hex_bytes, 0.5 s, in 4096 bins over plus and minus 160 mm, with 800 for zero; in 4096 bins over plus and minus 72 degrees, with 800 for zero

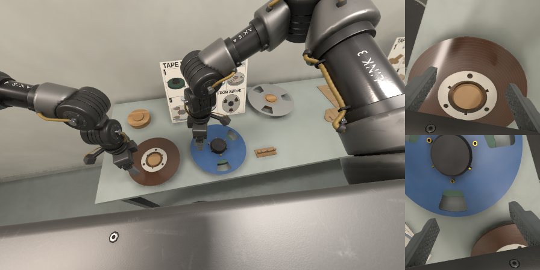R -6 493 301, 1 100 0, -5 0 -100, 94. L -275 538 217, 0 100 0, -40 0 92, 92. Base. Head -6 58. Camera 640, 0 85 53, 100 0 0

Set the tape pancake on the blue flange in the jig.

4C3870A7D8077FF6312E9A2B87695B7FF80384B234800800800800800
